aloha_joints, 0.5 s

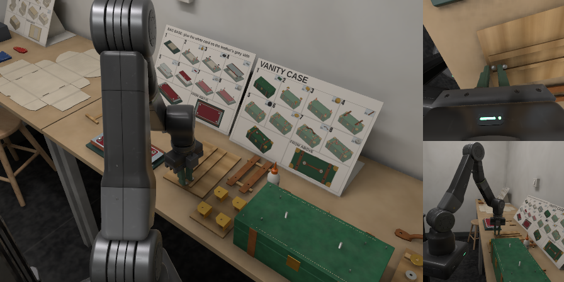R joints -59 37 107 0 36 132, 318 303 33, 0 0 -100, 96 29 0, 17. Torso joints 426. Base. Camera 9 -428 834, 37 68 -64, 88 -48 0
[-1.029, 0.654, 1.862, -0.002, 0.629, 2.305, 0.16, 0.426, 0.000, 0.000, 0.000]

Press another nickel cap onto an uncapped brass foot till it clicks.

[-1.030, 0.679, 1.870, -0.002, 0.588, 2.305, 0.16, 0.426, 0.000, 0.000, 0.000]
